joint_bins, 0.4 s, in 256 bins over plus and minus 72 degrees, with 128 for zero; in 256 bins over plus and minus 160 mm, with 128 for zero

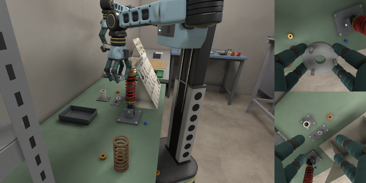R joints 105 70 -95 122 -81 95 30, 398 -264 398, 0 0 -100, -93 -38 0, 48, tips 19 -32 131, 19 32 131, -19 32 131, -19 -32 131. L joints 92 57 -99 116 -93 83 -81, 427 204 298, 1 0 -100, -77 -64 -1, 38, tips 20 26 130, 19 -28 131, -19 -28 130, -19 27 131. Torso joints 808. Base. Camera 550 828 511, -29 -87 -40, -95 31 3

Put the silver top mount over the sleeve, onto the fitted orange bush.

128 128 128 128 128 128 128 110 128 128 128 128 128 128 128 128 128 128 128 128 135 119 136 138 139 136 140 53 128 128 128 128 128 128 128 128 127 128 128 128 128 128 128 128
